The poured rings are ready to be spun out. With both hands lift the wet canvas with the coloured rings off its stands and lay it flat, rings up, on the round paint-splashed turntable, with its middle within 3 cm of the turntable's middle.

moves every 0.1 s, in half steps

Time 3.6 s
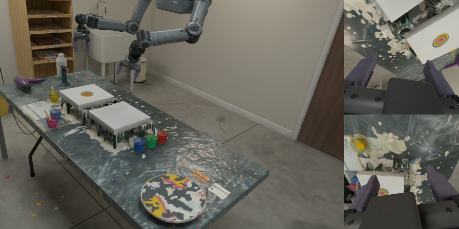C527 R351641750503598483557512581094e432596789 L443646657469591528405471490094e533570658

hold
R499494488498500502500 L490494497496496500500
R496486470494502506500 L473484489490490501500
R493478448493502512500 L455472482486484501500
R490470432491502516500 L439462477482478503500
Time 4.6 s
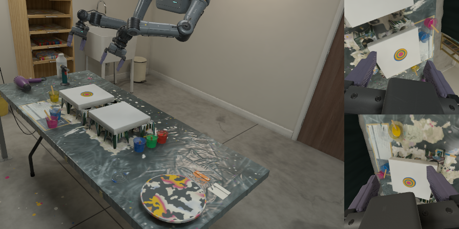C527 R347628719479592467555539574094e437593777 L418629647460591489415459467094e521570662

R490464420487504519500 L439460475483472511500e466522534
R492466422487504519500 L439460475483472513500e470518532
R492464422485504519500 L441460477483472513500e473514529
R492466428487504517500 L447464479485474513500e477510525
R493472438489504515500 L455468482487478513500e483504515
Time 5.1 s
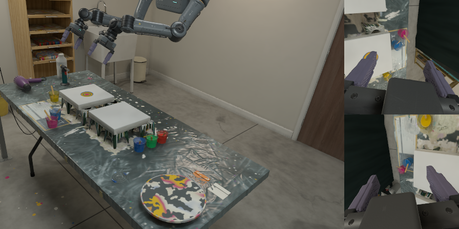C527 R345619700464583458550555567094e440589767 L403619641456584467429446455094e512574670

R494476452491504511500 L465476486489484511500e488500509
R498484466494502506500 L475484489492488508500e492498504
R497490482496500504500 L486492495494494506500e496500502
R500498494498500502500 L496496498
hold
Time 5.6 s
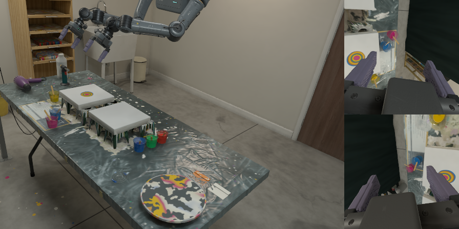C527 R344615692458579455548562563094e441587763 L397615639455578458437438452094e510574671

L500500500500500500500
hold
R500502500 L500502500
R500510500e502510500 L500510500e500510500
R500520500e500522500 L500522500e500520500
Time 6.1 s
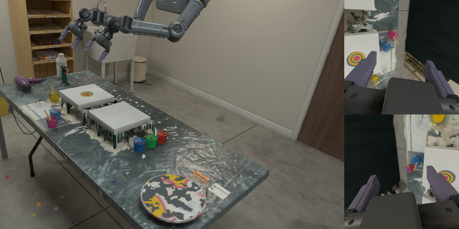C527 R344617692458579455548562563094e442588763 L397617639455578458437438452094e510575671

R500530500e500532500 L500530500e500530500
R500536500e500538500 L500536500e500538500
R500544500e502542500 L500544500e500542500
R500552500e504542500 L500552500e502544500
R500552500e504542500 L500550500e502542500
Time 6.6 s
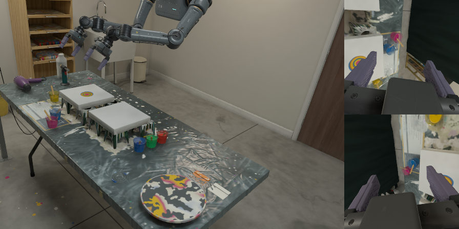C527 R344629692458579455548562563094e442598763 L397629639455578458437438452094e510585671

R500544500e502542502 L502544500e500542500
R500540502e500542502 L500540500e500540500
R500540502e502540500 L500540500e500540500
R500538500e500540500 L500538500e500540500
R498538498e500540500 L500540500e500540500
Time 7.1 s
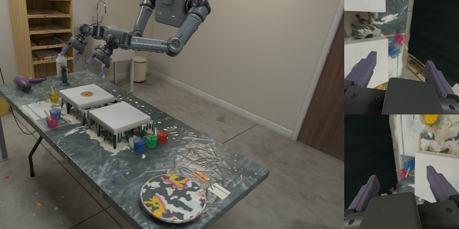C527 R344641692458579455548562563094e442610763 L397641639455578458437438452094e510596671

R498538500e500540500 L500538500e500540500
R500540500e502540500 L500540500e500540500
R500538500e502540500 L500538500e500540500
R500540500e500542500 L500540500e500540500
R500542500e500542502 L500542500e500542500
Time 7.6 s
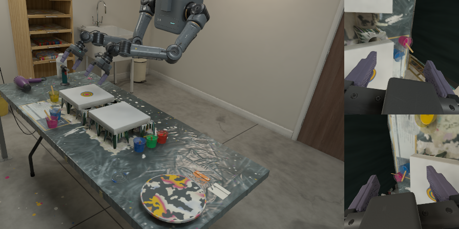C527 R344652692458579455548562563094e442621763 L397652639455578458437438452094e510608671

R500542500e502542502 L500542500e500540500
R500540500e502540500 L500540500e500540500
R500538500e502540500 L500538500e500540500
R500538500e500540500 L500538500e500540500
R500540500e500540500 L500540500e500540500
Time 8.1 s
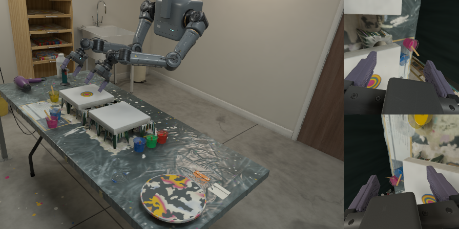C527 R344663692458579455548562563094e442632763 L397663639455578458437438452094e510619671

R500540500e500540500 L500540500e500540500
R500540500e502540500 L500540500e500540500
R500538500e500540500 L500538500e500540500
R500532500e498540502 L500532500e498540500
R500520500e496534502 L500520500e498532500
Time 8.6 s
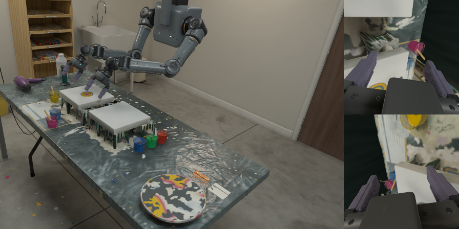C527 R344673692458579455548562563094e442643763 L397673639455579458437438452094e510630671

R500510500e498518500 L500510500e498516500
hold
hold
hold
hold
R506512496504490508500 L496512504494510496500e500502502
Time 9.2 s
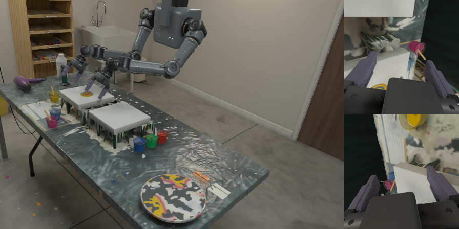C527 R344674692458579455548562563094e441645763 L397674639455579458437438452094e510632671

R510522491509482516500 L491522511486520491500e500502502
R514532491511478517500e509518524 L489532515481524489500
R514538491511476517500e506520532 L489536515481526489500
R515538489511474519500e506518530 L489538515482526491500
R517536487509476518500e509514522 L489536517484522491500
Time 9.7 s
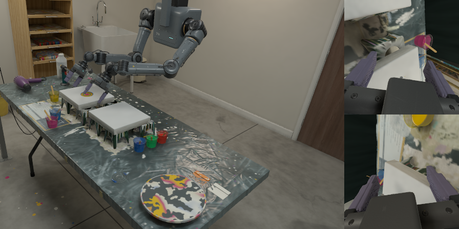C527 R347682689455576453523560576094e443650770 L394682642452576456424439478094e509630670

R513526489505486510500 L491526514490514493500
R510514491 L489512511
R511504485 L485506513
R515502483500500500500 L485502515
R513502487 L489500515
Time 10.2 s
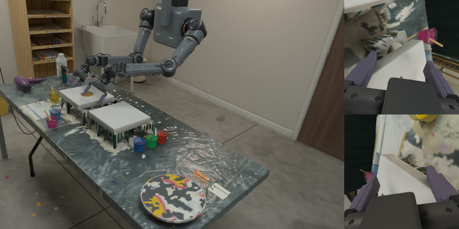C527 R350686687454575453515559579094e444651771 L391686645453576454420442486094e505629672

hold
hold
L489498515
R515496485 L487494517
R519488481 L481486521
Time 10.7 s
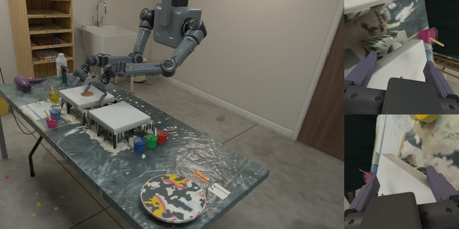C527 R350686687453575453514558580094e444651771 L391686645454576454419443487094e505629672

R523468477 L477464525
R523448475 L473444527
R525438473 L473434529
R525438473 L474432531
R525446473 L474442531
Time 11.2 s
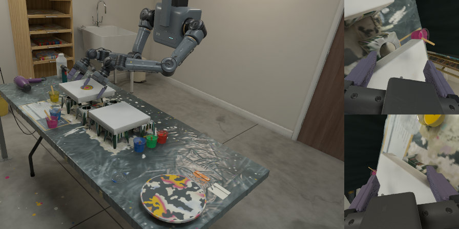C527 R351673687453575454512557581094e441650771 L391673645454576453418444489094e505628671

R525460475 L472454532
R527476475 L474470531
hold
hold
hold
B500501500
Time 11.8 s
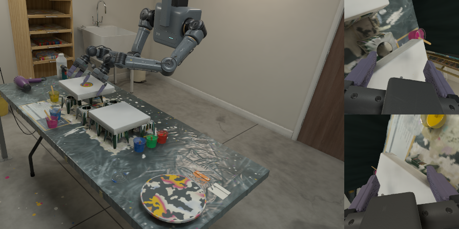C527 R351669687453575454511557581094e440650771 L391670645454576454418444490094e504628671

B500505500
L476490531 B501510500
B502516500
B502521500
B503526500
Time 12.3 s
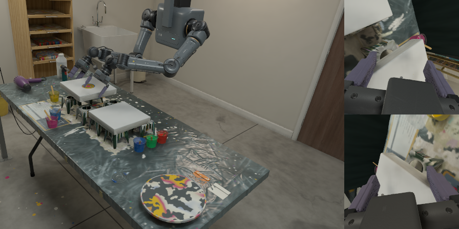C527 R356669680453575454511557581094e444650766 L396670639454576453418444490094e509628666

B503531500
B504536500
B504541500
B504545500
B505548500
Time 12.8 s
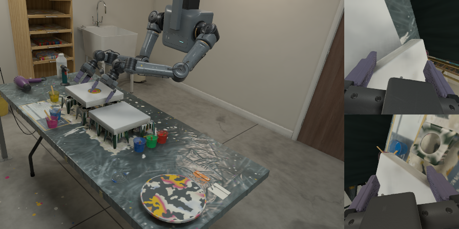C527 R370669663453575454511557581094e457650750 L411670622454576453418444490094e522628650

B506552500
R525494473 B506556500
B506560500
B506563500
B506565500
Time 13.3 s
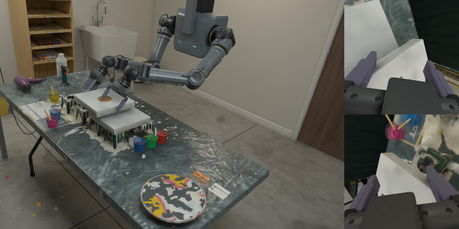C527 R391669638453575454511557581094e478650725 L432670596454576453418444490094e543628625

B507567501
B507569501
B507570500
B507571500
B507572500
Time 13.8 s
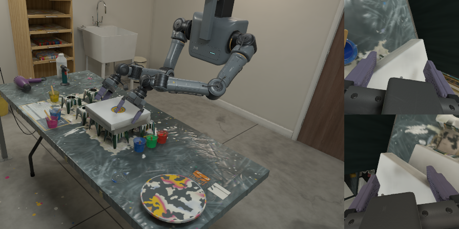C527 R414669611453575454511557581094e503650695 L454670569455576453418444489094e568628595

B507572500
B508572500
B508571500
B507570500
B507569500
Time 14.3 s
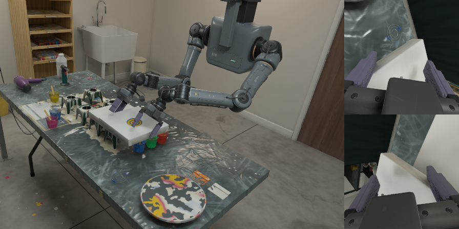C527 R442669577453575454511557581094e528650664 L482670535455576453418444489094e593628564

B507568500
B506566500
B506563500
B506560500
B506557500
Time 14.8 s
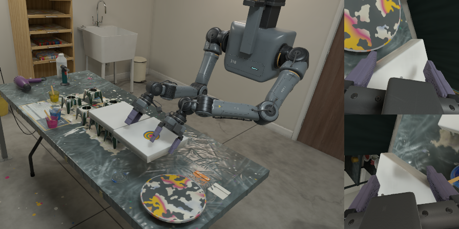C527 R463669552453575454511557581094e552650636 L503670510455576453418444489094e617628536

B506553500
B505549500
B504546500
B504542500
B504537500
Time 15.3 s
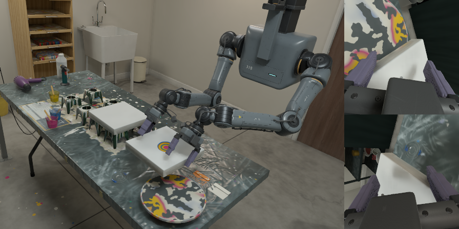C527 R482669529453575454511557581094e569650616 L522670488455576453418444489094e634628515

B503532500
B503527500
B502522500
B502517500
B501511500
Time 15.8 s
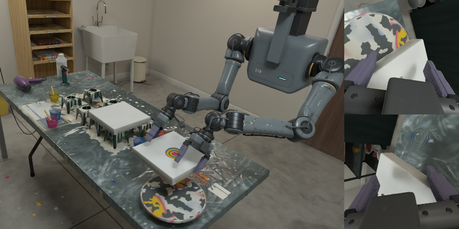C527 R490669519453575454511557581094e578650605 L530670478455576453418444489094e643628504

B500506500
hold
hold
hold
hold
hold
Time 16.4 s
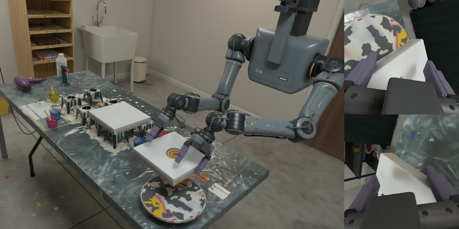C527 R490669519453575454511557581094e579650604 L531670477455576453418444489094e644628503

R526498467 L477490523
R527502451 L478496507
R530508430 L481502485
R533514410 L486508463
R535522402 L489516450
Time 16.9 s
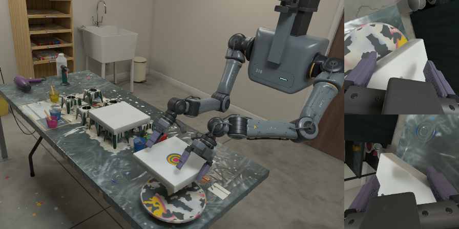C527 R491672510453575454511557581094e578647598 L532673468454576454418444489094e645626501

R535530402 L491526448
R532540412 L492538456
R528554426 L490552466
R525560445 L487558481
R522558465 L484556499
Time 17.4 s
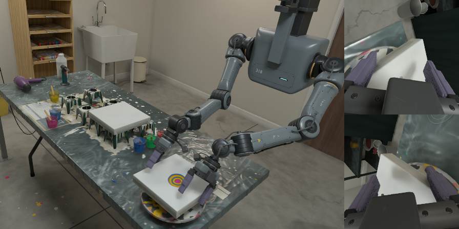C527 R494686493453575453513558581094e576638588 L535686451454576454419443488094e644625501

R521548475 L481546515
R523534477 L477534523
R525522475 L473520527
R527512473 L470508532
R529504472 L470500534
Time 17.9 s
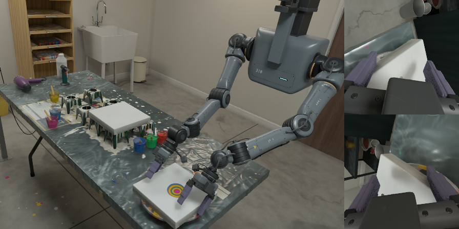C527 R494696492453575454512558581094e574636587 L536697450454576453418444488094e641626504

L470496534
hold
R529498474
hold
R523498479 L473496527
R511498485 L481496515
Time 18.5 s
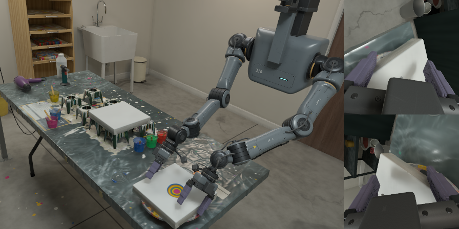C527 R494696491453575453512557581094e573636587 L535697450454576454418444488094e641625504

R502496494 L490496505
R494494502 L498494496
R493484510 L508482494
R493464518 L518462495
R505446528 L528446507
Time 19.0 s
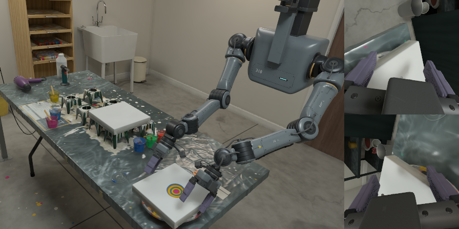C527 R493691494455575452515559579094e575638588 L538690450452575455421441486094e645627502

R524432541e528544543 L541434524e568516468
R543430554e529552559 L554430539e579520472
R553438565 L567436553e581530486
R560450567 L569450557e574534498
R555466561 L563464551e558528505
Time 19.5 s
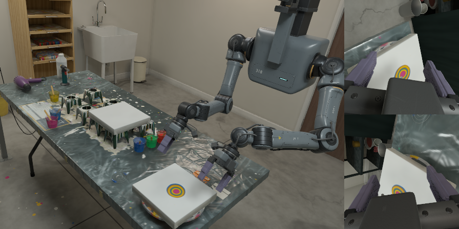C527 R506674510455575452515560579094e584651603 L554674462452575455421441486094e666634497

R538478542 L544478536
R517490519 L519492515
hold
L498500500
hold
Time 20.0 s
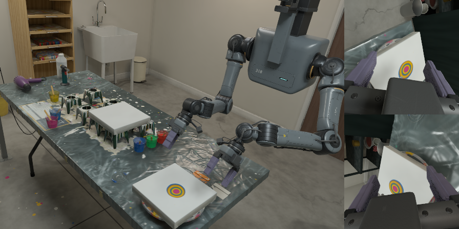C527 R510672514455575452515560579094e586654609 L558672466452575455421441485094e671637498

hold
hold
R496500500 L498500502
hold
hold
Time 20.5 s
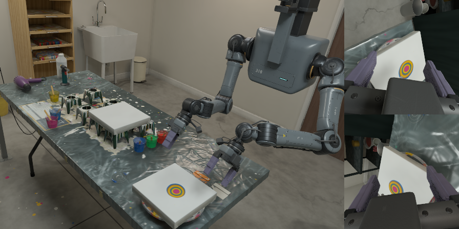C527 R509672515455575452515560579094e586654609 L558672466452575455421441485094e671637498

hold
hold
hold
hold
hold
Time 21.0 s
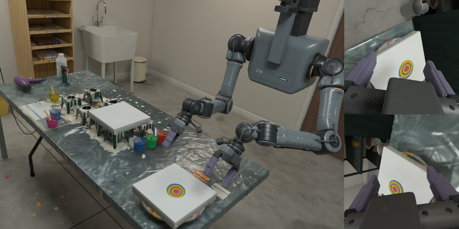C527 R509672514455575452515560579094e586654609 L558672466452575455421441485094e671637498

hold
hold
hold
hold
hold
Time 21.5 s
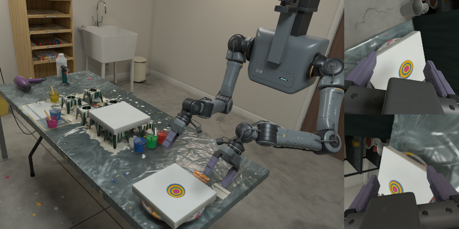C527 R509672514455575452515560579094e586654609 L558672466452575455421441485094e671637498

done
